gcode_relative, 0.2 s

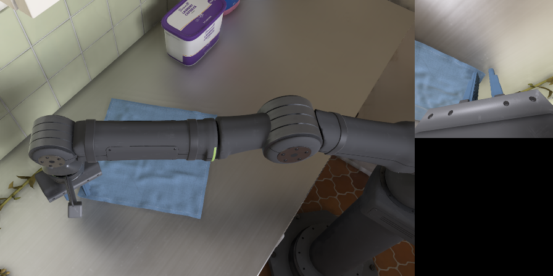R 634 534 23, 4 4 -100, 33 94 5, 24. Camera 258 660 812, 26 -44 -86, -82 -57 5

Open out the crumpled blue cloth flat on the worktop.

G91 G1 X-0.5 Y-0.2 Z9.5
